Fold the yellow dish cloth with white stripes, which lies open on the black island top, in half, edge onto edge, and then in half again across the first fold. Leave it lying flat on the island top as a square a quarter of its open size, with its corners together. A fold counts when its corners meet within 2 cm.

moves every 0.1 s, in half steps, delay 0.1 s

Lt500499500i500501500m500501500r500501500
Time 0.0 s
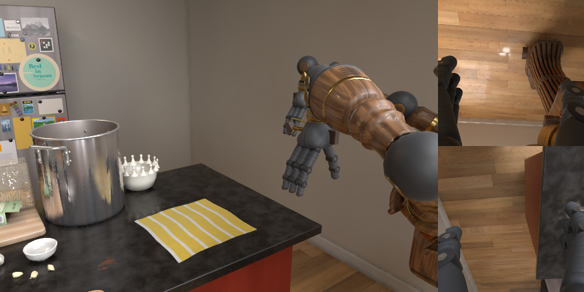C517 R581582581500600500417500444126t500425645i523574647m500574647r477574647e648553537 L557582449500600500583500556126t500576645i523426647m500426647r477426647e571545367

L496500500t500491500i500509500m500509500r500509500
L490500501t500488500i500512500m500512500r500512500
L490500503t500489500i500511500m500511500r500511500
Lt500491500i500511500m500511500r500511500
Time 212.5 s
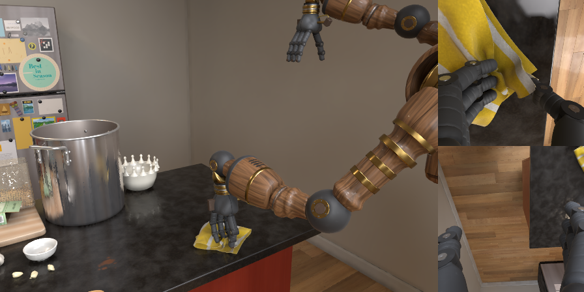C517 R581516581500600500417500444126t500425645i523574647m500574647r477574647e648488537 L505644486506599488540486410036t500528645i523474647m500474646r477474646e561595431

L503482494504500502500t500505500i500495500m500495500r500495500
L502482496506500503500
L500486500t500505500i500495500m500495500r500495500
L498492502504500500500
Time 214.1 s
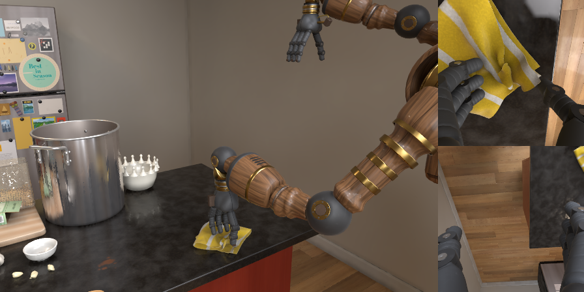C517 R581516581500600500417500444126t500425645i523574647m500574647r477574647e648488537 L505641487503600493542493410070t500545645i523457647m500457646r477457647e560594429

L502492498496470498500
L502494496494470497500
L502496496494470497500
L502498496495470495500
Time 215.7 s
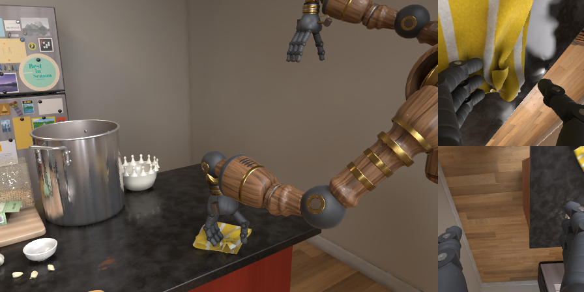C517 R581516581500600500417500444126t500425645i523574647m500574647r477574647e648488537 L507644486519598491588479457070t500545645i523457647m500457646r477457647e558592431

L513500493
L513498493
L515498494500498500500
L513498493
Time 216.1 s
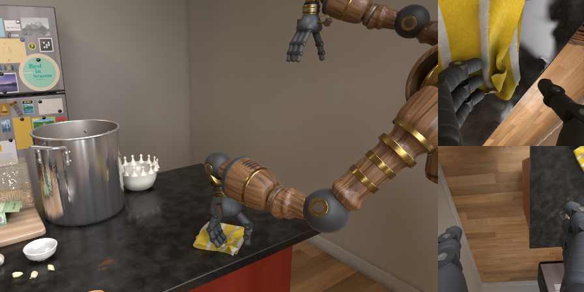C517 R581516581500600500417500444126t500425645i523574647m500574647r477574647e648488537 L510644484519598491588479457070t500545645i523457647m500457646r477457647e560594428

L508498497500500500500
hold
hold
hold
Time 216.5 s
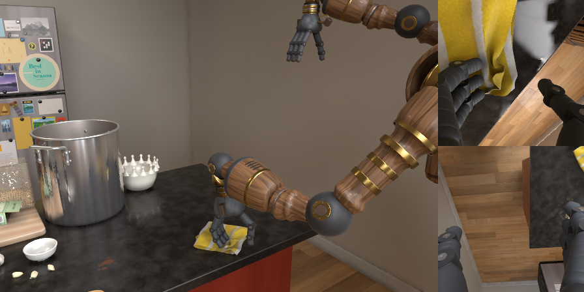C517 R581516581500600500417500444126t500425645i523574647m500574647r477574647e648488537 L512644484519598491588479458070t500545645i523457647m500457646r477457647e560594427

hold
L502496498502500502500
L504492498
L509494495502502502500
L515498494500504502500
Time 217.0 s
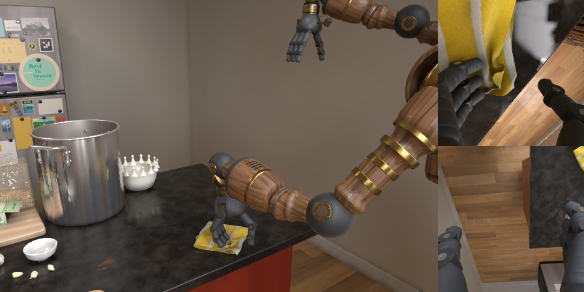C517 R581516581500600500417500444126t500425645i523574647m500574647r477574647e648488537 L512643484518598492588481457070t500545645i523456647m500457646r477457647e560594425

L517500492500504500500
L515498490500504500500
L513498489500506500500
L514498487
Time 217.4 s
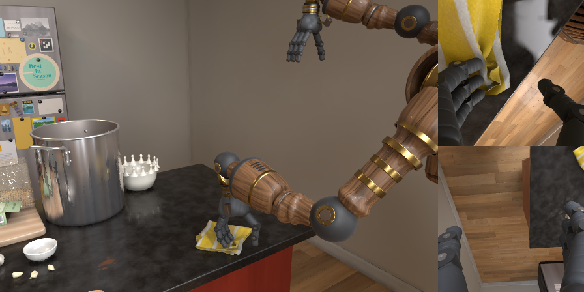C517 R581516581500600500417500444126t500425645i523574647m500574647r477574647e648488537 L515643482516598491587481454070t500545645i523456647m500457646r477457647e562595421

L509498491500502500500
hold
L502500500
hold
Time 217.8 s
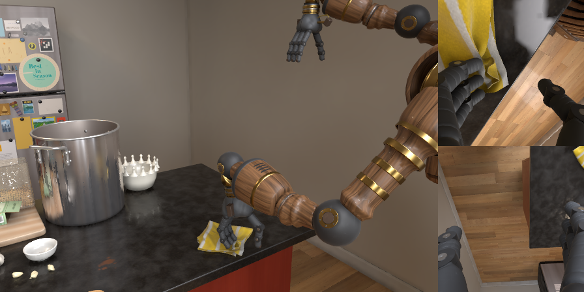C517 R581516581500600500417500444126t500425645i523574647m500574647r477574647e648488537 L517643480516598491586481453070t500545645i523456647m500457646r477457647e562595420

hold
L500502500
L500504500
L496502502
L490500503
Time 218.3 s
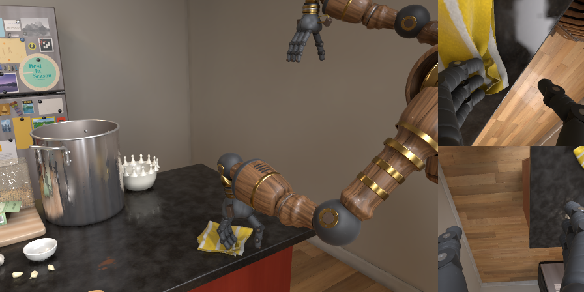C517 R581516581500600500417500444126t500425645i523574647m500574647r477574647e648488537 L517643481516598491586481453070t500545645i523456647m500457646r477457647e562595420

L488500503
L488500503
L487498505
L488498503
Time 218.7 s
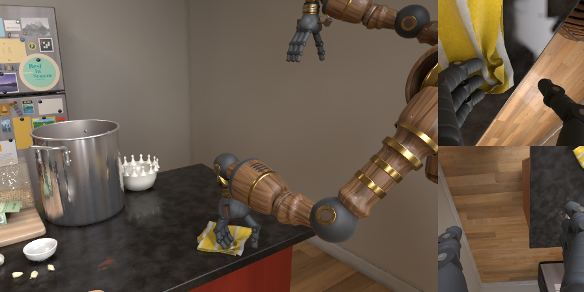C517 R580516581500600500417500444126t500425645i523574647m500574647r477574647e648488537 L514643481517598491586481453070t500545645i523456647m500457646r477457647e561595423

L488500503
L490500503
hold
hold
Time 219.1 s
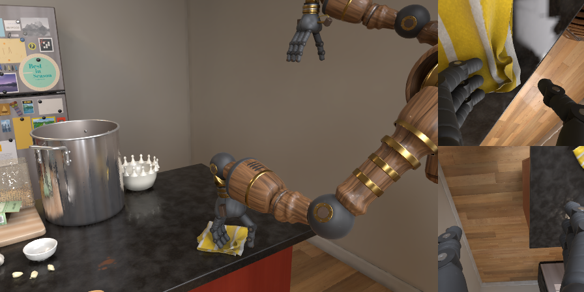C517 R580516581500600500417500444126t500425645i523574647m500574647r477574647e648488537 L512643482516598491586481453070t500545645i523456647m500457646r477457647e560594424

hold
L500470498
L500444500500502500500i500501500
L494454503502508502500
L487476505505514505500t500499500m500501500r500501500
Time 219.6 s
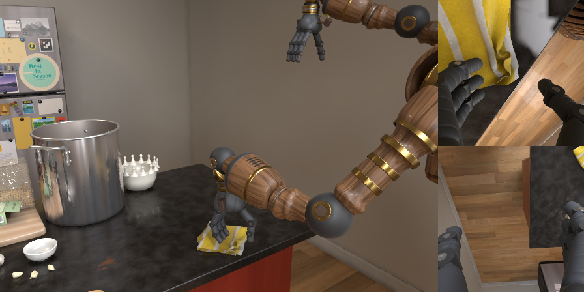C517 R581516581500600500417500444126t500425645i523574647m500574647r477574647e648488537 L511636482516598491586482452070t500545645i523457647m500457646r477457647e558592424

L483486506507516507500
L481486508507516509500
L471482511507522511500t500496500i500502500m500502500r500502500
L460478513507530511500t500498500i500503500m500503500r500502500
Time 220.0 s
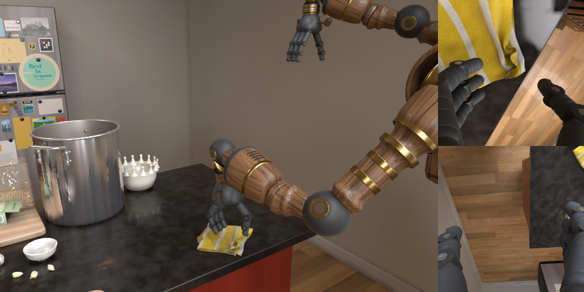C517 R581516581500600500417500444126t500425645i523574647m500574647r477574647e648488537 L507633484509599495579490440069t500544645i523457647m500457646r477458647e557591423

L454482517507534511500t500495500r500503500
L451488520509534509500t500498500i500503500m500503500
L452496518505534505500t500496500r500502500
L452502518504534504500t500499500i500502500m500502500r500502500
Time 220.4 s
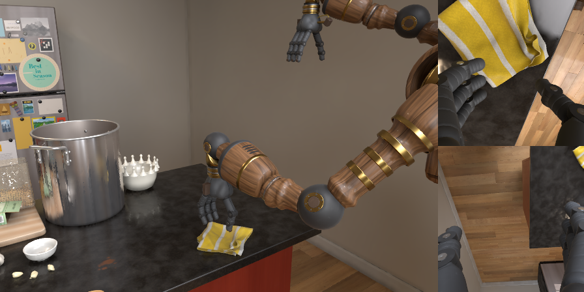C517 R581516581500600500417500444126t500425645i523574647m500574647r477574647e648488537 L496629488501600499562498422063t500541645i523460647m500460646r477460647e554588429

L456506517505532505500t500496500m500502500r500502500
L462506514506530503500t500500501m500501500r500501500
L477504507504520502500t500501500
Lt500501500
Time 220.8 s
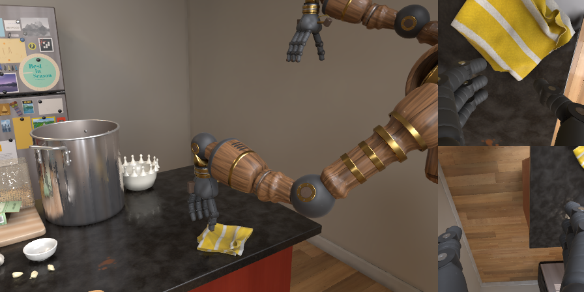C517 R580516581500600500417500444126t500425645i523574647m500574647r477574647e648488537 L487631491500600502542502409059t500539645i523461647m500462646r477462647e551585434

hold
hold
L496508498500494500500t500498500i500501500m500501500r500501500
L491518495502490500500t500492499i500504500m500504500r500504500
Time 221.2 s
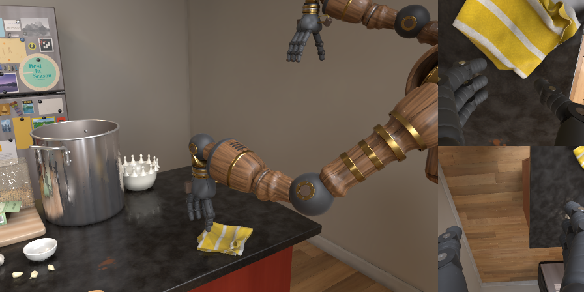C517 R581516581500600500417500444126t500425645i523574647m500574647r477574647e648488537 L487631491499600502541503409060t500539645i523461647m500462646r477462647e552585434

L489522495502490502500t500495500i500505500m500505500r500505500
L489522495502490502500t500495500i500505500m500505500r500505500
L490522497502490500500t500496500i500505500m500505500r500505500
L491522495502490500500t500495500i500505500m500505500r500505500
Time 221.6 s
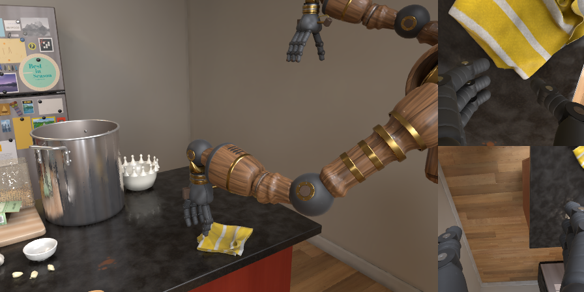C517 R580516581500600500417500444126t500425645i523574647m500574647r477574647e648488537 L484636490498600504548504413049t500534645i523466647m500466646r477466647e552585434

L489520495502490502500i500505500m500505500r500505500
L491522495502492502500t500498500i500501500m500501500r500501500
L494528497t500491498i500505499m500504499r500504499
L498532500500498500500t500497500i500502500m500501500r500502500
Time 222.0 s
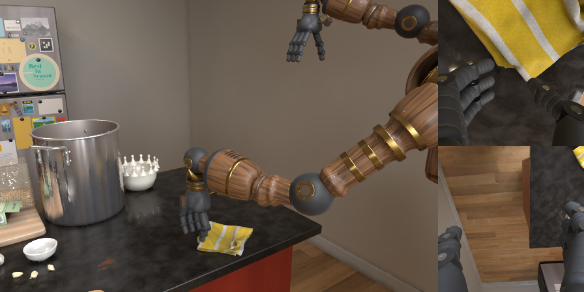C517 R581516581500600500417500444126t500425645i523574647m500574647r477574647e648488537 L482642489497600505554505416042t500530645i523470647m500471646r477471647e552586435

L500524500t500492498i500505499m500504499r500505499
L500514500t500503500i500501500m500501500r500501500
L502510498t500503500
L502508498t500504502m500499501
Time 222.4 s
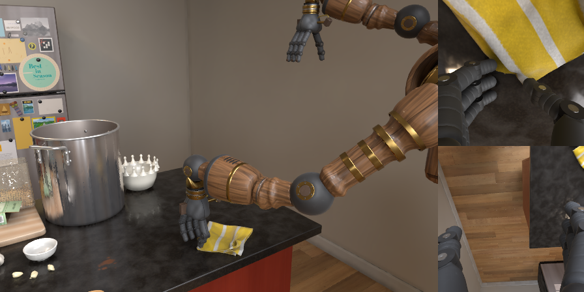C517 R581516581500600500417500444126t500425645i523574647m500574647r477574647e648488537 L482647490498600505554505416034t500526644i523474646m500473646r477474646e553586436

Lt500502501
L500502500
L498504500t500496500i500502500m500503500r500502500
L498504502500502500500t500491498i500505499m500506499r500505499
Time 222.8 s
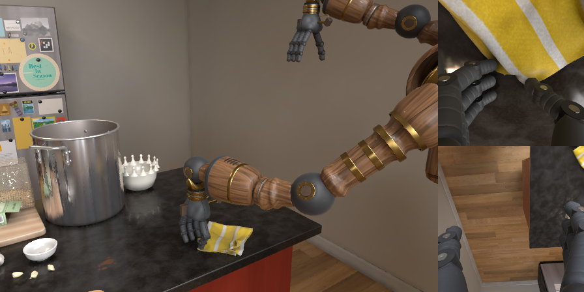C517 R581516581500600500417500444126t500425645i523574647m500574647r477574647e648488537 L482647490497600504554505416037t500527644i523474646m500472647r477474646e553586436

L498504504t500484495i500509498m500509498r500509498
L498504504502502502500t500481493i500511497m500511497r500511497
L498500504i500509498m500509498r500509498
L498498502502502500500t500492498i500506499m500506499
